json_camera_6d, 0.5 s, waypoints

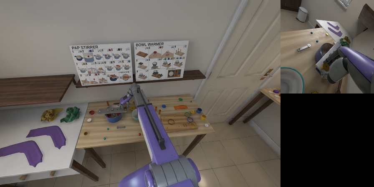R -140 133 998, 0 73 69, -94 24 -25, 21, tips 16 29 122, 24 64 123, 6 65 122, -8 31 76, -18 32 69. Base. Camera 892, 0 -73 -69
{"arm": {"position": [-0.140, 0.133, 0.998], "rotation": [0.343, 0.646, -0.682, -0.939, 0.236, -0.249], "gripper": 0.021, "thumb": [0.016, 0.029, 0.122], "index": [0.024, 0.064, 0.123], "middle": [0.006, 0.065, 0.122], "ring": [-0.008, 0.031, 0.076], "little": [-0.018, 0.032, 0.069]}, "base": [0.000, 0.000, 0.000]}

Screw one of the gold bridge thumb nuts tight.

{"arm": {"position": [-0.141, 0.134, 0.998], "rotation": [0.031, 0.686, -0.727, -1.000, 0.022, -0.022], "gripper": 0.006, "thumb": [0.016, 0.040, 0.118], "index": [0.023, 0.058, 0.122], "middle": [0.006, 0.060, 0.121], "ring": [-0.008, 0.029, 0.069], "little": [-0.016, 0.030, 0.060]}, "base": [0.000, 0.000, 0.000]}
